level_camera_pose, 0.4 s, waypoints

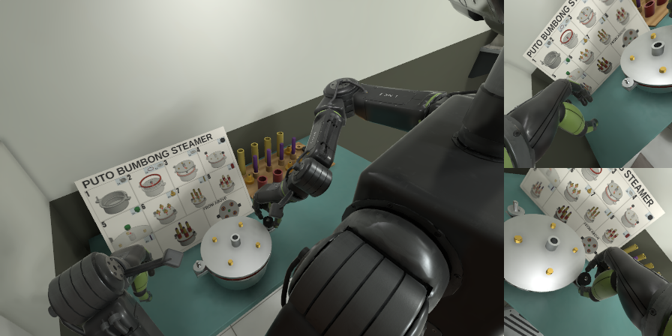R 14 542 456, 0 100 0, -77 -1 64, 19, tips 14 24 126, 17 72 126, 6 44 70, -10 41 62, -21 41 56. L -245 499 262, 0 100 0, 35 0 -94, 36, tips 15 -21 124, 24 -72 125, 7 -72 125, -10 -40 66, -21 -39 60. Base. Camera 1470, -4 62 78, 100 6 0
R503635364500600500423499564019t500500500i500500500m500500500r500500500l500500500 L439625316500600500535500406036t500500500i500500500m500500500r500500500l500500500 B500500500

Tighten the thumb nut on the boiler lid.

R504635364500600500423500564002t485513499i514488499
